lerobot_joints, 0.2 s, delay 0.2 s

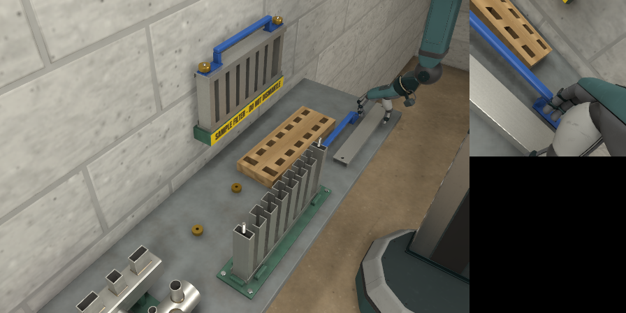R joints 94 53 132 -42 -5, 45 -410 46, -5 0 -100, 0 -100 0, 61, tips 15 9 124, 21 84 126, 4 84 125. Torso joints 803. Base. Camera 1194 -156 844, -60 -43 -67, -58 81 0
{"j1.pos": 93.8, "j2.pos": 52.9, "j3.pos": 132.3, "j4.pos": -42.2, "j5.pos": -4.5, "grip.pos": 63, "thumb_x.pos": 15.2, "thumb_y.pos": 8.7, "thumb_z.pos": 124.2, "index_x.pos": 21.1, "index_y.pos": 84.5, "index_z.pos": 125.7, "middle_x.pos": 3.6, "middle_y.pos": 84.3, "middle_z.pos": 125.0, "t1.pos": 802.8, "forward.pos": 0.0, "left.pos": 0.0, "turn_left.pos": 0.0}

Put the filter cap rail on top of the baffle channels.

{"j1.pos": 93.9, "j2.pos": 58.5, "j3.pos": 129.1, "j4.pos": -44.7, "j5.pos": -4.6, "grip.pos": 63, "thumb_x.pos": 15.3, "thumb_y.pos": 8.2, "thumb_z.pos": 124.2, "index_x.pos": 21.1, "index_y.pos": 84.7, "index_z.pos": 125.7, "middle_x.pos": 3.7, "middle_y.pos": 84.5, "middle_z.pos": 125.1, "t1.pos": 802.9, "forward.pos": 0.0, "left.pos": 0.0, "turn_left.pos": 0.0}
